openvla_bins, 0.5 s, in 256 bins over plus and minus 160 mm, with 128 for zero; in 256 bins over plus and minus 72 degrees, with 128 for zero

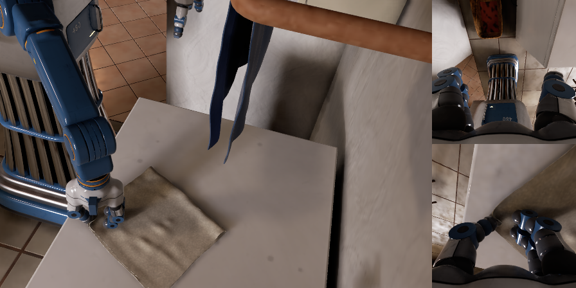R -243 146 869, -14 70 71, 98 1 18, 20, tips 0 -22 116, 15 21 117, -15 21 117. L -79 -340 1129, -10 67 74, -25 70 -67, 115, tips 0 72 116, 15 -71 117, -15 -71 117. Camera 1636, 10 -67 -74

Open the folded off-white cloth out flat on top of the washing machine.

128 128 128 128 128 128 11 128 134 125 128 123 125 128 124 126 128 128 128 128 128 128 255 128 128 128 128 128 128 128 128 128
